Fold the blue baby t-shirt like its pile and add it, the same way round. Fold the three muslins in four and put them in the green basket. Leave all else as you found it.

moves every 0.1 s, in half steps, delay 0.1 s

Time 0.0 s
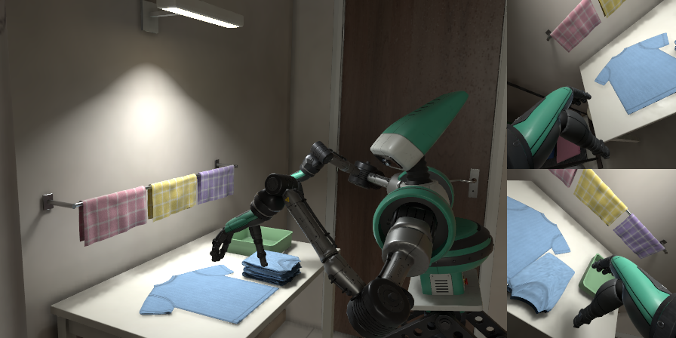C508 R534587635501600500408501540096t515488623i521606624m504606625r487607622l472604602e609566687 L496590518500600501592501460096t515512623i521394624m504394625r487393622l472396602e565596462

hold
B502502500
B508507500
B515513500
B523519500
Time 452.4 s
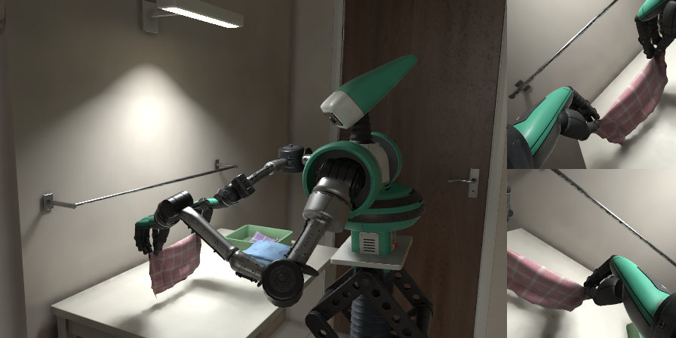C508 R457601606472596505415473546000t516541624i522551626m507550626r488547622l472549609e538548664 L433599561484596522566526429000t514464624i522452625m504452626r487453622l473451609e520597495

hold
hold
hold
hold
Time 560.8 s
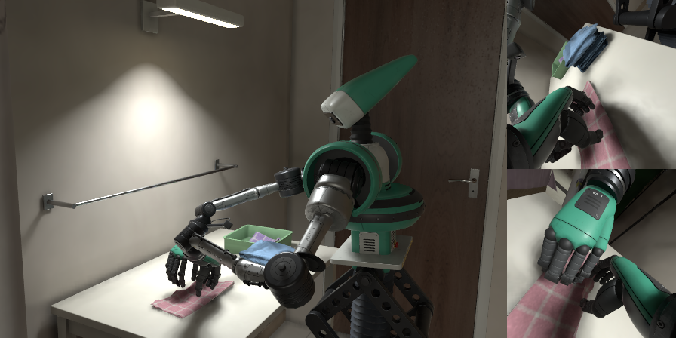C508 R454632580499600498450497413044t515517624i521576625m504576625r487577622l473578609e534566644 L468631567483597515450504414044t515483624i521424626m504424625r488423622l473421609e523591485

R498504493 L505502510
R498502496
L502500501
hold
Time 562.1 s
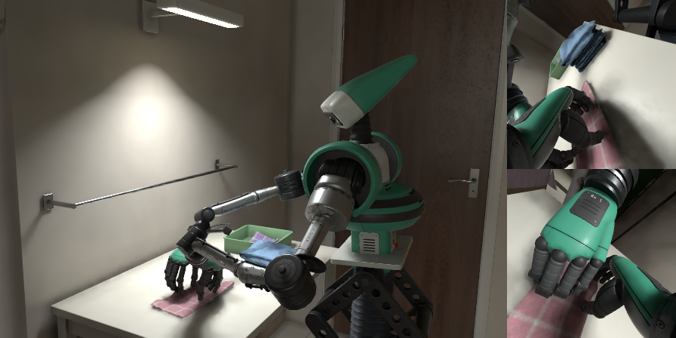C508 R453637578498600498450497413048t515515624i521578625m504578625r487579622l473581609e534569640 L470635568483597515450504414048t515485624i521422626m504422625r488422622l473419609e523592486

R501514498 L500514500
R501512498 L500512500
R501510498 L503508500
R501508498 L503508500
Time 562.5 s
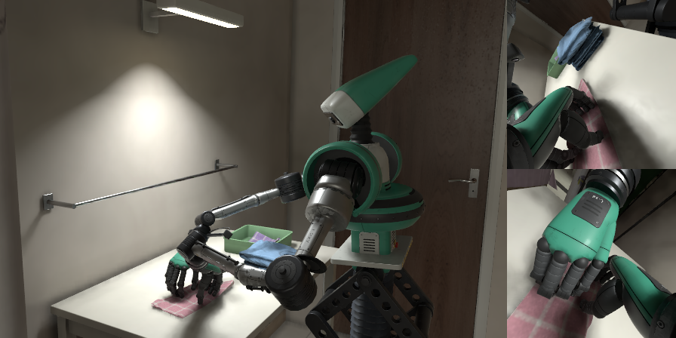C508 R454640578498600498450497413048t515515624i521578625m504578625r487579622l473581609e535570639 L469638569483597514450504414048t515485624i521422626m504422625r488422622l473419609e524593487

hold
Rm501501500 Li501499500
L498506499498500499500i501498500
Rt502500501 Lt501499500
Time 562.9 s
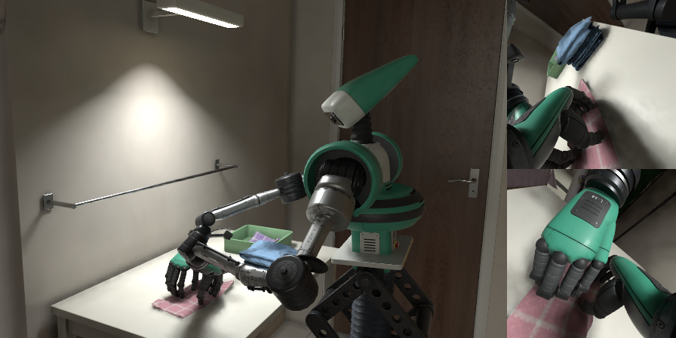C508 R454640578498600498450497413048t514515624i521578625m504578625r487579622l473581609e535570639 L470638569482597515450504414048t514485624i520423626m504422625r488422622l473419609e524593487

Rt501503500i500497500m500498500r500497500l500497500 Lt501497500i501503500m500503500r500503500l500503500
Rt501505500i500495500m500496500r500495500l500495500 Lt500495500i501505500m500505500r500505500l500505500
R502508501498500499500m500496500r500495500l500495500 Lr500505500l500505500
Ri500496500m500496500r500495500l500495500 Lt500495500i500505500m500505500r500505500l500505500
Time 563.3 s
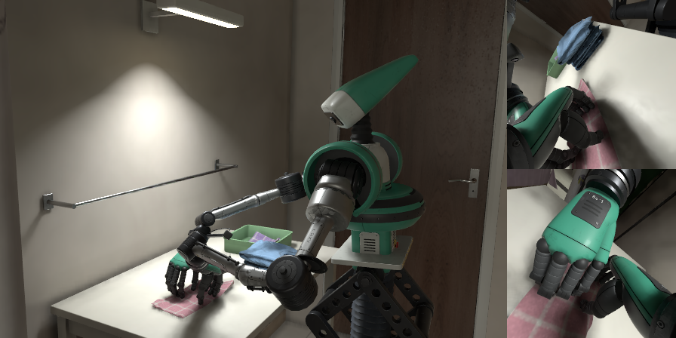C508 R454640578498600498450498413046t514516624i521575625m504577625r487576622l473578609e535570639 L470638569482597514450504413045t515484624i521423625m504424625r488424622l473422609e524593487

Rt501504500i500496500m500496500r500495500l500495500 Lt501496500i500505500m500505500r500505500l500505500
Rt501504500i500496500m500496500r500495500l500495500 L500508497t501496500i500505500m500505500r500505500l500505500
Rt501505500i500496500m500496500r500495500l500495500 Lt501495500i500506500m500505500r500506500l500505500
Ri500496500m500496500r500495500l500495500 Lm500505500r500506500l500505500
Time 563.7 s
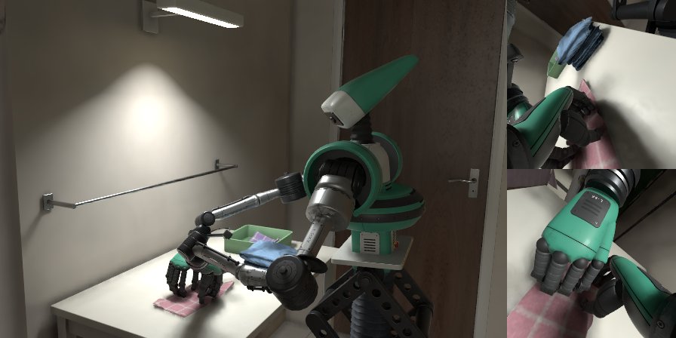C508 R454640578499600498450498413038t514517624i521570625m504571625r487569622l473571609e535570639 L470638569483597515450504414035t514479625i521427626m504431625r488431622l473429609e524593487

Rt501505500i500496500m500496500r500495500l500495500 Lt501495500i500506500m500505500r500506500l500505500
Rt501505500i500496500m500496500r500495500l500495500 Lt500495500i500506500m500505500r500506500l500505500
Rt501506500i500496500m500496500r500495500l500495500 Lt500494500i501507500m500505500r500506500l500505500
Ri500496500m500496500r500495500l500495500 Lt500494500i501507500m500505500r500506500l500505500
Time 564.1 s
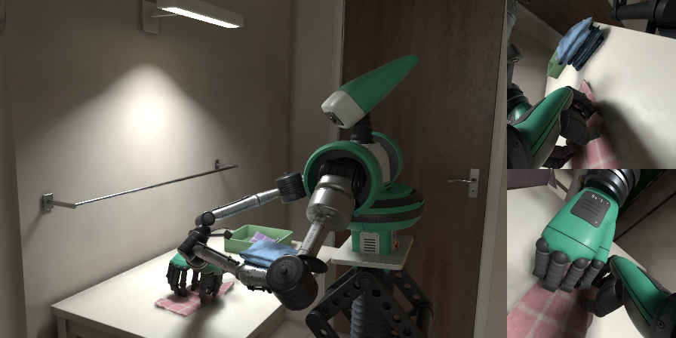C508 R454640578499600498450498413032t514519624i521565625m504567625r487563622l473565609e535570639 L470638569483597515450504414026t515475625i520431626m504437625r488438622l473435609e524593487

Rt501506500i500496500m500496500r500495500l500495500 Lt500494500i501502499m500505500r500506500l500505500
Rt501506500i500496500m500496500r500495500l500495500 Lt500494500m500505500r500506500l500505500
Rt501507500i500495500m500496500r500495500l500495500 Lt500494500m500505500r500506500l500505500
Rt501507500i500495500m500496500r500495500l500495500 Lt500494500m500505500r500506499l500505500
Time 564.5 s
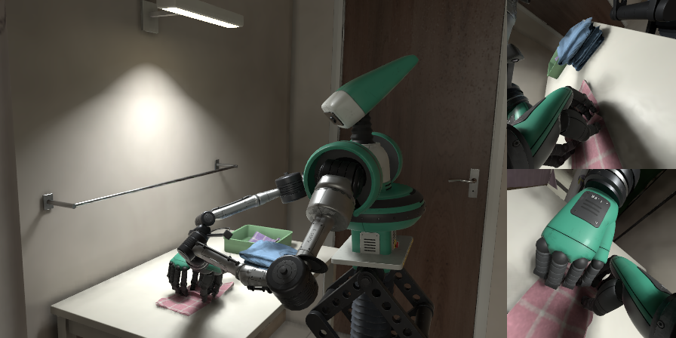C508 R454640578499600498450498413022t514523624i521560625m504561625r487556622l473558609e535570639 L470638569483597515450504413014t515467625i521434625m504443626r488447622l473442609e524593487

Rt501507500i500495500m500495500r500494500l500495500 Lt500493499i500499500m500506499r500505499l500505500
Rt501508500i500495500m500495500r500494500l500495500 Lt500492499m500507499l500505500
Rt500508500i500495500m500495500r500495500l500495500 Lt501491499m500506498l500505500
Rt500508499i500494499m500495500 Lt501495499m500504498r500494500l499500500
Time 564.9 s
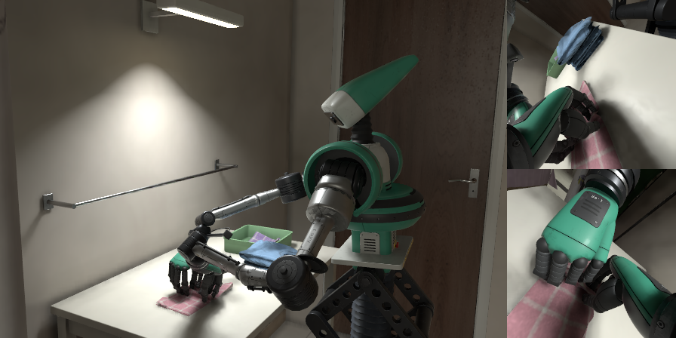C508 R454640578499600498450498413011t515529625i521554626m504555625r487549622l472552609e535570639 L470638568482597514450503413011t514465626i521434625m504445627r488452621l473448609e524593486

Rt500502499i500494499m500495500 Lt501488496i500504500m500507497r500494500l500496500
Ri500494499m500495500 Lt502481493i500507499m501509496r500496500
Rm500495500 Lt502478492i500509498m501510496
Rt501509499i499497499m500499499
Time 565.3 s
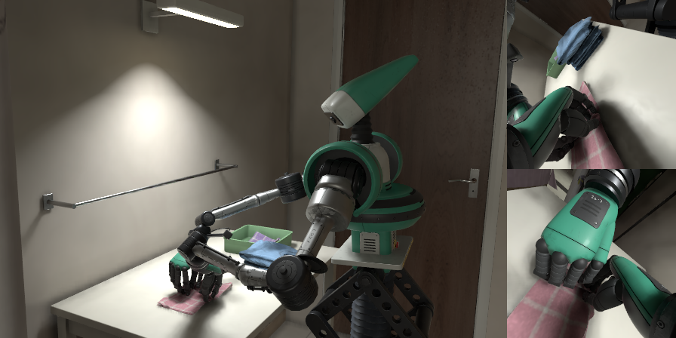C508 R454640577499600498450497413006t514529625i522550625m504550626r487547622l473549609e535570639 L470638569482597514450504414001t515458624i521437625m504447627r488447621l473446609e524593487

Rt502516497i499495498m500499498
Rt503522494i499491496m500497497
Rt502520494i499490496m500496498
Rt502518494m500495498
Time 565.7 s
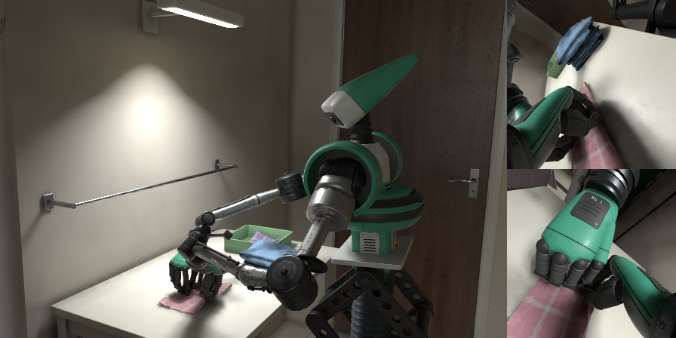C508 R454640578499600497450497413000t515535624i521550625m504550625r487547622l473549609e535570639 L470638569482597514450504414000t516457623i521437625m504446627r488447621l473445609e524593487

Ri498489496
Rt502518494
hold
Ri499489496m501495498
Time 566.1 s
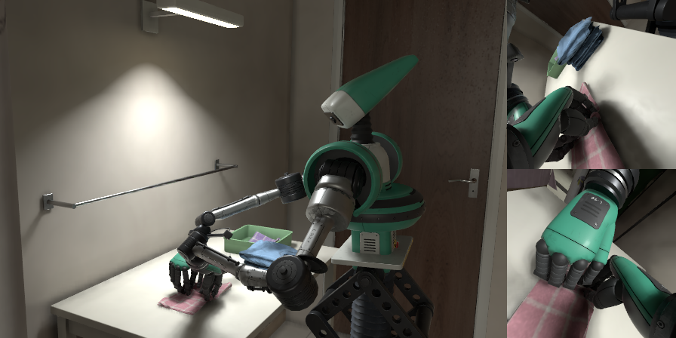C508 R454640577499600497450497413000t515535625i521549625m504550625r487547622l473549609e535570639 L470638569483597515450504414000t516457623i521437625m504446627r488447621l473445609e524593487

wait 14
R500508503 L498506499
R500506503 L498502499
R500502503 L498500499
R500498503 L500496500
R500492503 L500490500
R500488500m500494497 L500486500t501488495i499504499m501508496
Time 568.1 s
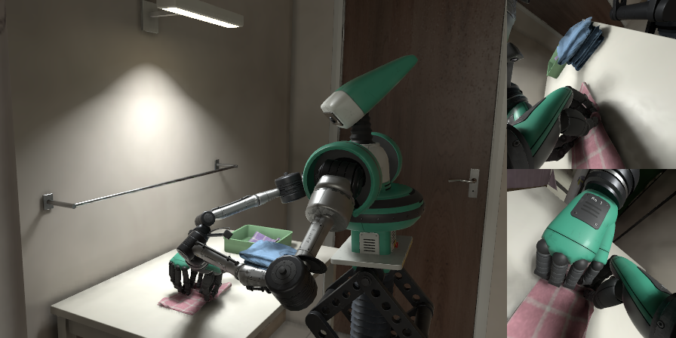C508 R454639578499600497450497413000t515535625i521549625m505550625r487547622l473549609e535570639 L470637569483598514450504414000t516457623i521438625m504446627r488447621l473445609e524593487

R500482500 L500482500t500493498i500501500m501506497
R500480500 L502482501t500495498
R500478500 L502478501m500506497
R500476500t502519493 L502476501
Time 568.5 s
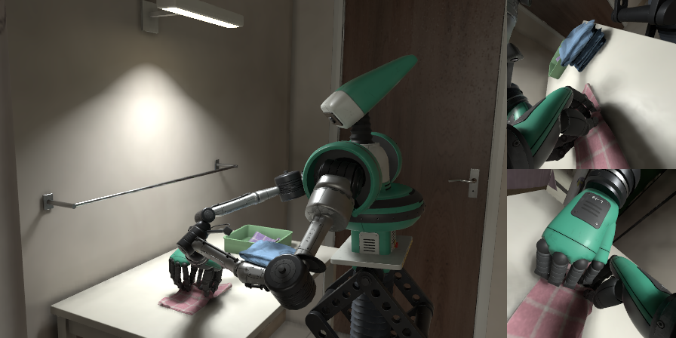C508 R454635578499600498450497413000t515535625i521549625m505550625r487547622l473549609e534568641 L470634569483598514450503414001t516457624i521437625m504446627r488447621l473445609e523592486

R500474500e495480512 L500474500
R502474501 L500474500500498500500
R500474500500498500500 L500474500
R499476502 L502476501
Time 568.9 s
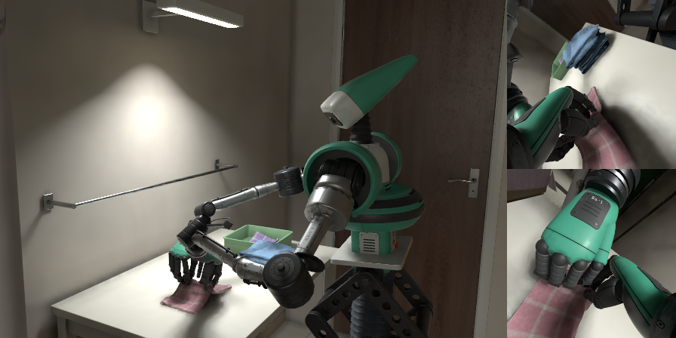C508 R454630578499600498450497413000t515536624i521549625m505550625r487547622l473549609e534565644 L470628569482597514450503413001t516457623i521437625m504447627r488447621l473445609e522591485

R500478500 L502478501501500498500
R502482501 L500482500
L500488500
R500496500
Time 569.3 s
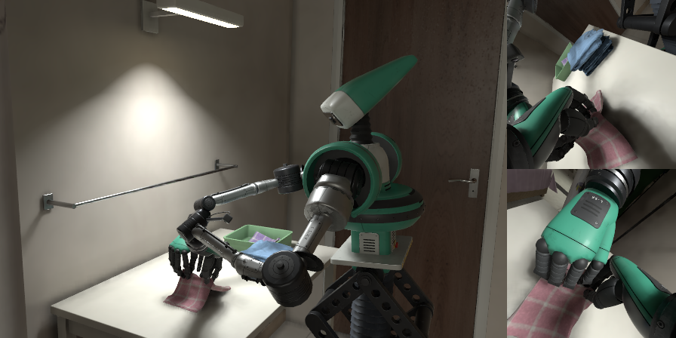C508 R454626578499600498451497413000t515536624i521549625m505550625r487547622l473549609e533563645 L470624569483598514450504413001t516457623i521437625m504447627r488447621l473445609e521590485

hold
hold
L500500500
R500494500 L500494500
R500484500 L500484500500498500500
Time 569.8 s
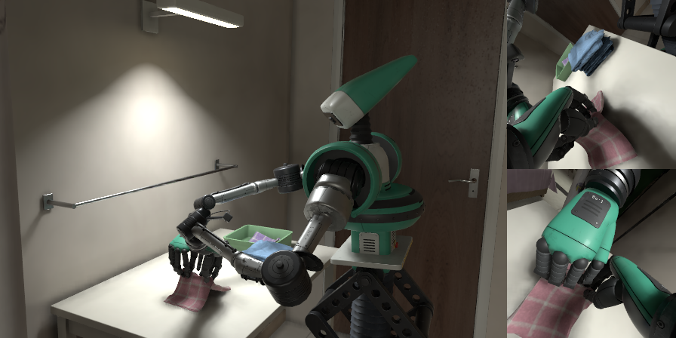C508 R454626578499600498451497413000t515536624i521549625m505550625r487547622l473549609e533563645 L470624569483598514450504413001t516457623i521437625m504447627r488447621l473445609e521590485

R500476500500498500500 L500476500
R500472500 L500472500
R500468503500498500500 L499470502501498498500
R500466503 L499466502
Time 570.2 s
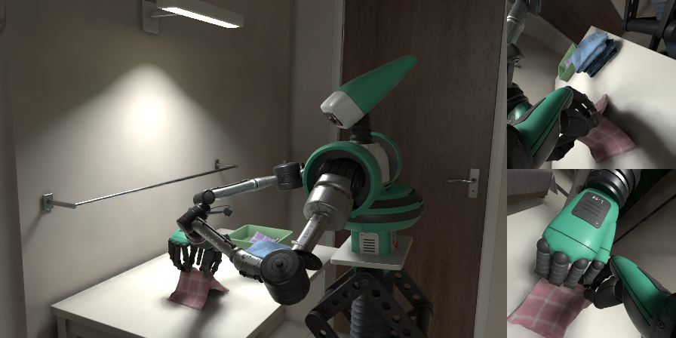C508 R453621578499600498452497412000t515536624i521549625m505550625r487547622l473549609e533561645 L470619569483598514451504413001t516457623i521437625m504447627r488447621l473445609e520589485

R500464503500498500500 L499464502
R497462503 L500462503
R496460505 L499460504500498500500
R498460506 L498458506
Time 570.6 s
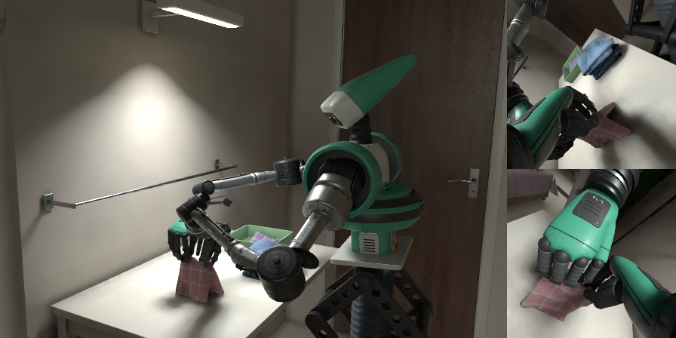C508 R453612579499600498453497412000t515536624i521549625m505550625r487547622l473549609e533557647 L470610569483598514452505412001t516457623i521437625m504447627r488447621l473445609e517587485

R498456511e498474511 L497456513
R497452519e498470514 L496454520
R495452530 L495452530
R495454536 L495454536
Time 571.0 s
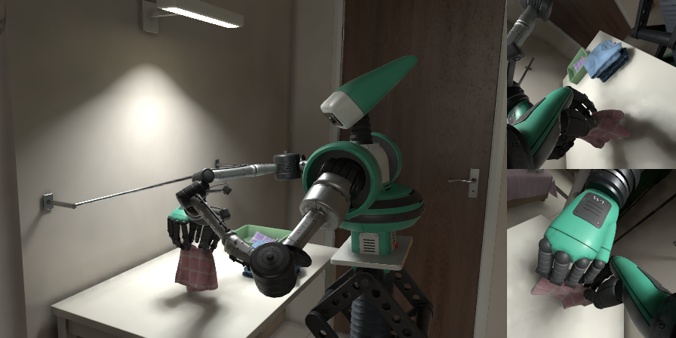C508 R452604581499600498453497412000t515536624i521549625m505550625r487547622l473549609e532553649 L469602572483598514453505412001t516457623i521437625m504447627r488447621l473445609e514586487

R496462539 L496464541
R497476543 L497476543
R500486545 L499484544502500501500
R502492549 L502490549
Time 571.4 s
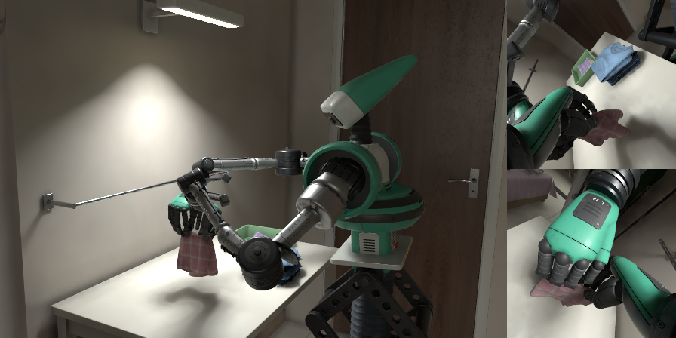C508 R452597591499600497453497412000t515536624i521549625m505550625r487547622l473549609e534550655 L468595582483598514453505412001t516457623i521437625m504447627r488447621l473445609e506585496

R504494554 L504494554
R505494558 L504494559
R506496563e518498537 L507494562
R509496563e518496537 L510496565
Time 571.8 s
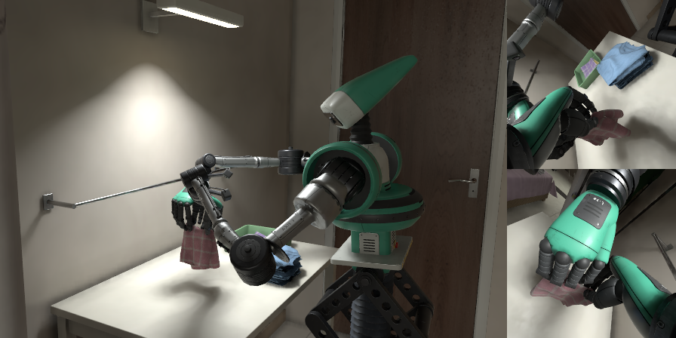C508 R452596601499600497453497412000t515536624i521549625m505550625r487547622l473549609e536550661 L469594592483598514453505412001t516457623i521437625m504447627r488447621l473445609e503586503

R511496563e520498538 L513496562
R515498561e520502538 L514498560
R517500557e522502538 L517498557
R519500554 L521498555
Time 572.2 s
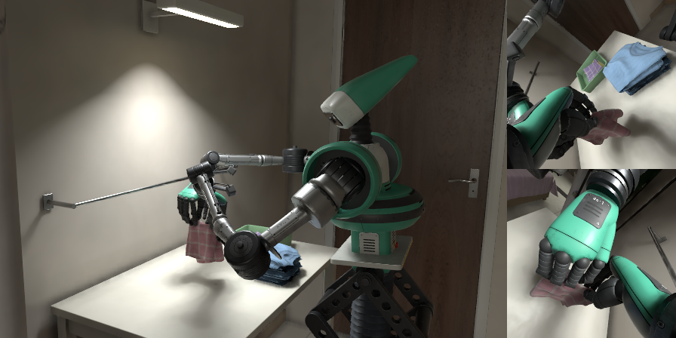C508 R456596616499600497453497412000t515536624i521549625m505550625r487547622l473549609e542550671 L472594607483598514453505412001t516457623i521437625m504447627r488447621l473445609e499587515

R521500552 L522500551
R520500550 L522502548
R520504547 L520502547
R519506546 L521504545
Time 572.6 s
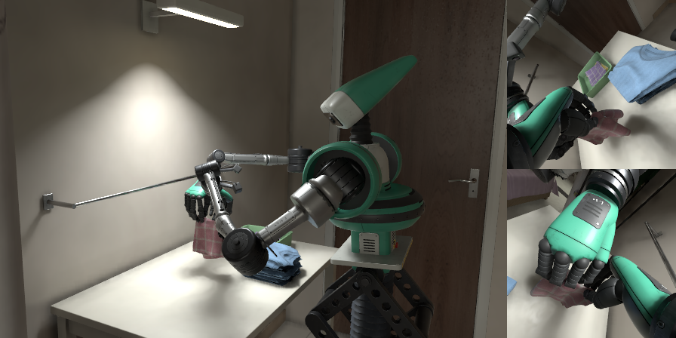C508 R460596626499600497453497412000t515536624i521549625m505550625r487547622l473549609e548552678 L476594617483598514453505412001t516457623i521437625m504447627r488447621l473445609e498588523

R520506544 L520506544
R521506542 L520506541
R521506540e524498524 L521506540
R518506537 L520506538
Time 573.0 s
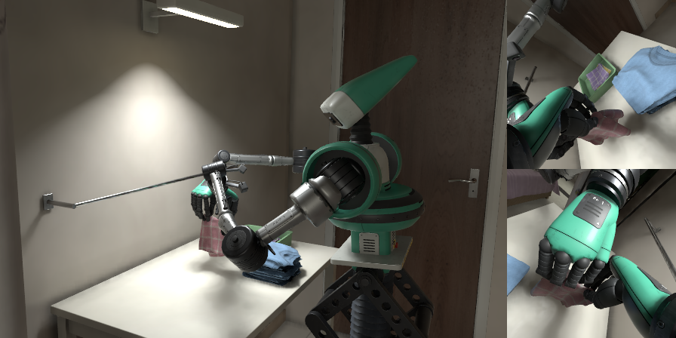C508 R464598635499600497453497412000t515536624i521549625m505550625r487547622l473549609e553553683 L481596626483598514453505412001t516457623i521437625m504447627r488447621l473445609e498588530

R518506534 L518508534
R516510533 L518508531
R516508530 L516506530
R516506527 L516506527
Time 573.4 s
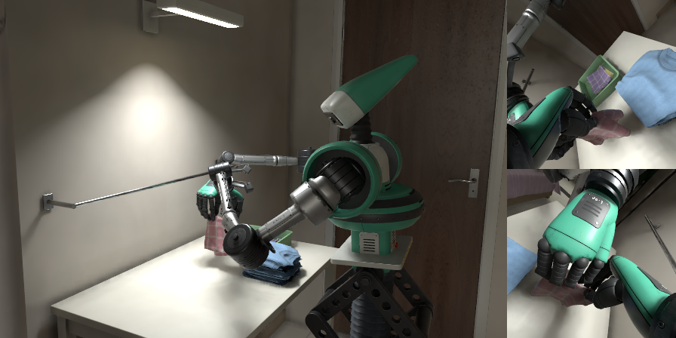C508 R468599642499600497453497412000t515536624i521549625m505550625r487547622l473549609e557553687 L484597633483598514453505412001t516457623i521437625m504447627r488447621l473445609e498589535

R516506524 L516506524
R513506522 L516506522
R510504516 L511504515
hold
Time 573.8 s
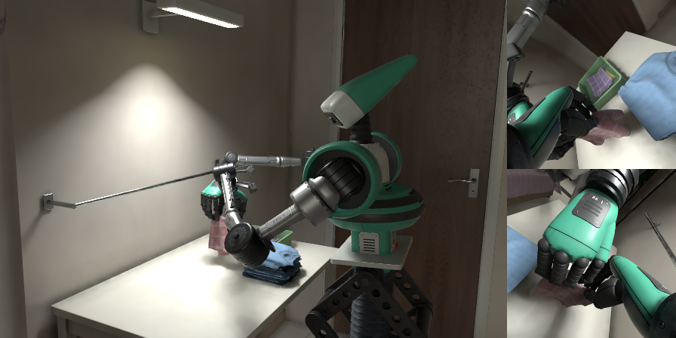C508 R471600646499600497452497412000t515536624i521549625m505550625r487547622l473549609e560554689 L487599637483597515453505412001t516457623i521437625m504447627r488447621l473445609e499589538

hold
hold
hold
hold
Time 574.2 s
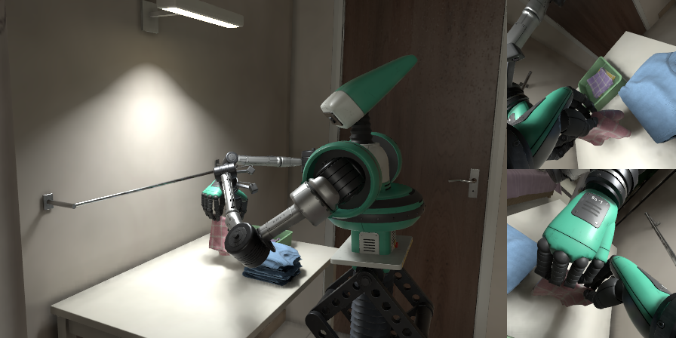C508 R471600647499600497453497412000t515536624i521549625m505550625r487547622l473549609e561554689 L487599638483597515453505412001t516457623i521437625m504447627r488447621l473445609e499589538

hold
hold
hold
hold
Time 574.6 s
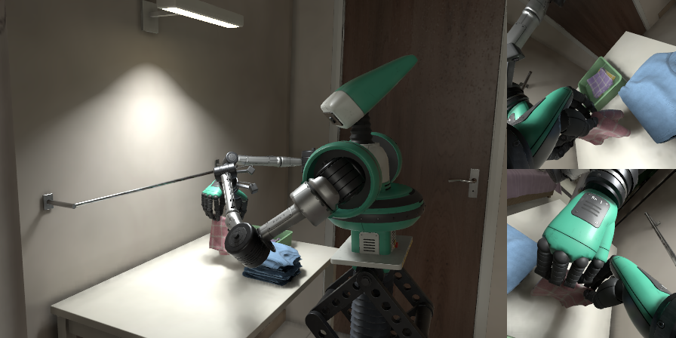C508 R471600647499600497453497412000t515536624i521549625m505550625r487547622l473549609e561554689 L487599638483597515453505412001t516457623i521437625m504447627r488447621l473445609e499589538

hold
hold
hold
hold
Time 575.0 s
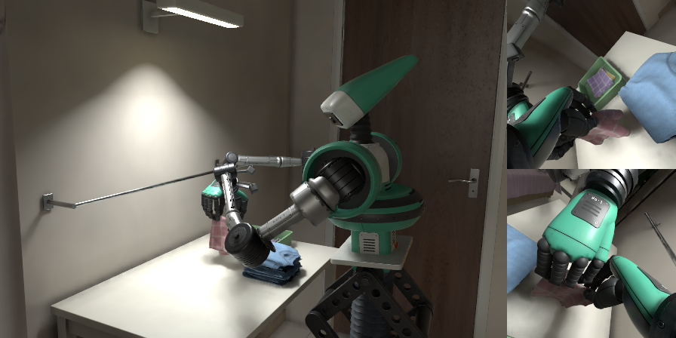C508 R471600647499600497453497412000t515536624i521549625m505550625r487547622l473549609e561554689 L487599638483597515453505412001t516457623i521437625m504447627r488447621l473445609e499589538

hold
hold
hold
hold
R502508504 L503508505
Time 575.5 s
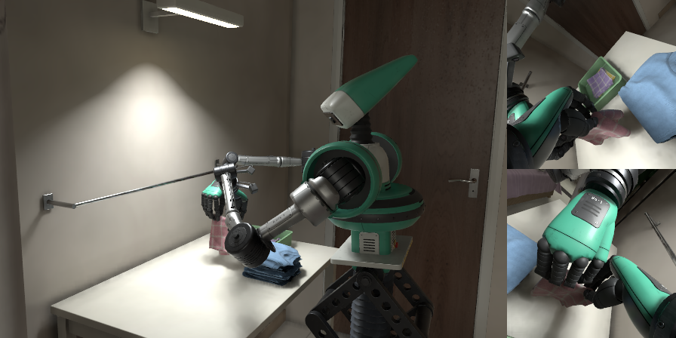C508 R471600647499600497453497412000t515536624i521549625m505550625r487547622l473549609e561554689 L487599638483597515453505412001t516457623i521437625m504447627r488447621l473445609e499589538

R503516508 L505516510
R507522514 L505520512
R508522515 L507520514
R507520517 L508520518
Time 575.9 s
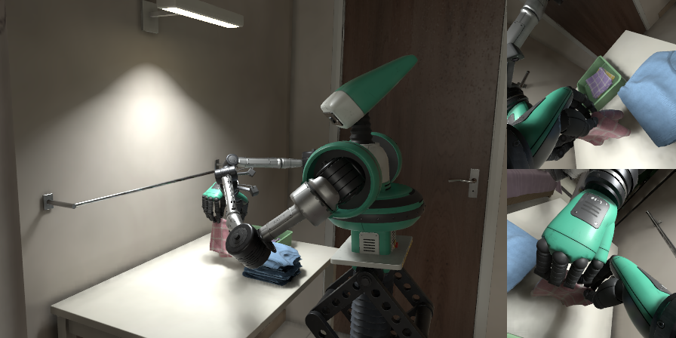C508 R471603648499600497453497412000t515536624i521549625m505550625r487547622l473549609e562555690 L488602639483597515453505412001t516457623i521437625m504447627r488447621l473445609e500590539

R507518519 L510520519
R512518523 L512518523
R515516526e516500512 L515514526
R516512530e516498512 L519512530
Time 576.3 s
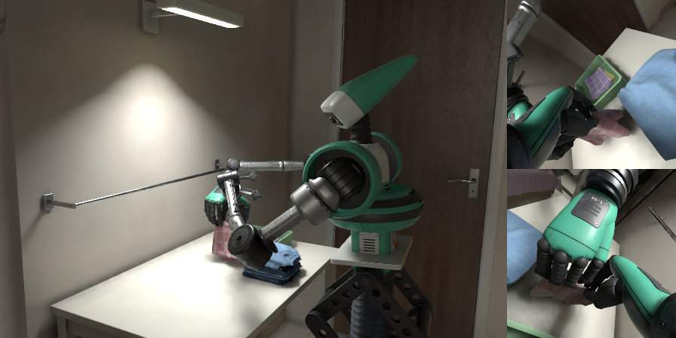C508 R474608653499600497453497412000t515536624i521549625m505550625r487547622l473549609e565557692 L490606644483598515453505412001t516457623i521437625m504447627r488447621l473445609e501591543

R521510534e522500514 L521512534e500494521
R524510537 L524508537e494486519
R527510539 L527508536t500493498e496488523
R527508539 L528506538t500492497i499503499m501506497
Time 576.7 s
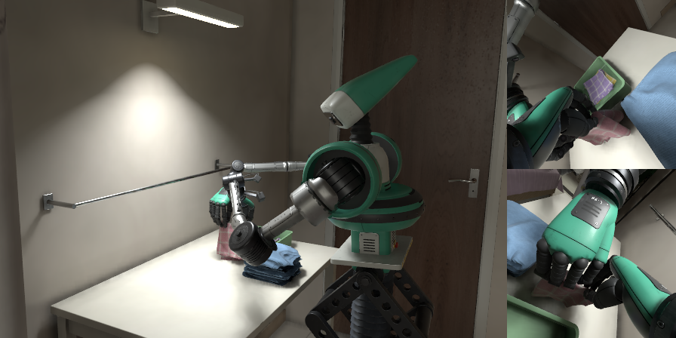C508 R478610660499600497453497412000t515536624i521549625m505550625r487547622l473549609e570558695 L495609651483598514453505412001t516457623i521437625m504447627r488447621l473445609e501590547

R528506538 L530506539t500494498i500501499
R530504539 L530504539i500502499
R531504540 L532504539
R531504540 L532504539i500502500
